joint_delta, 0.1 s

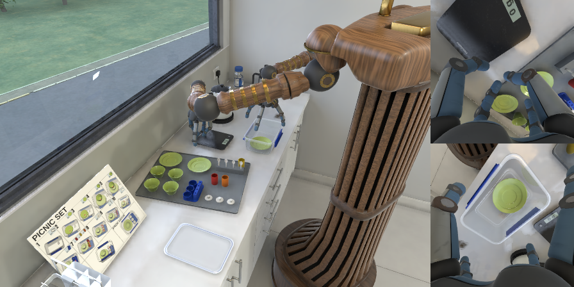R joints 20 71 -99 108 70 -87 63, 529 72 163, -1 1 -100, 88 47 0, 195, tips 0 -110 179, 146 0 158, 0 110 179, -146 0 157. L joints 61 75 -103 90 74 -78 73, 689 415 118, 0 0 -100, -77 -64 0, 13, tips 0 17 179, 52 0 178, 0 -15 179, -102 0 179. Torso joints 504. Base. Camera -592 1204 1102, 67 -47 -57, -58 -81 -2

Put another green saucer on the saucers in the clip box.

Rt500499500i499500500m500500500r501500501 L505500499491503503464499t500499500i500500500m500500500r500500500 B500500500
